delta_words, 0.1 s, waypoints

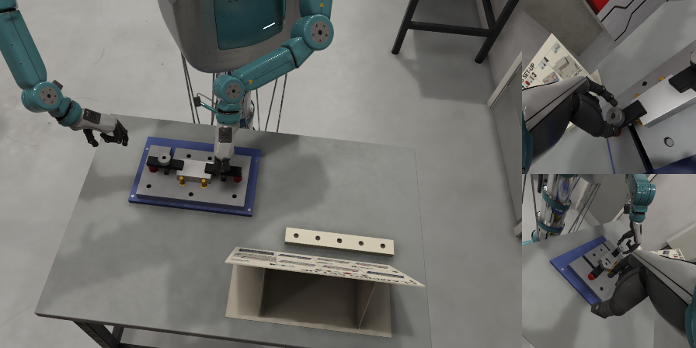R -366 998 736, 0 100 0, 100 0 5, 41, tips 15 8 124, 15 85 125, 6 43 74. L -66 1071 720, 0 100 0, 0 0 100, 21, tips 4 -21 125, 27 -68 126, 7 -45 70. Base. Camera 1180, 3 84 54, 100 -4 0

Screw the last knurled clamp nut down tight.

R right 1 close 1t500500500i500500500m500500500 L right 0 close 1t514499499i488502499m500500500 B500500500
